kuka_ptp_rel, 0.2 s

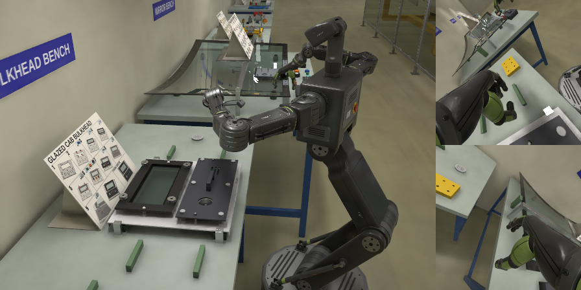R joints 84 99 -71 123 88 -65 16, 379 -397 198, 0 0 -100, 98 18 0, 81, tips 15 -1 125, 24 94 126, 7 95 125, -10 40 66, -21 40 59. L joints 85 71 -80 120 108 -61 -25, 391 196 158, 0 -3 -100, -32 95 -3, 15, tips 17 -26 107, 17 -68 108, 7 -43 74, -10 -40 66, -22 -39 59. Torso joints 427. Base. Camera -417 1529 846, 48 -76 -43, -85 -53 -1

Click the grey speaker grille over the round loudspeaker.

R: GRIP(80.6)
L: PTP_REL {A1 0.72, A2 -7.97, A3 -0.76, A4 -5.48, A5 -6.48, A6 0.83, A7 9.34}
L: GRIP(14.5)
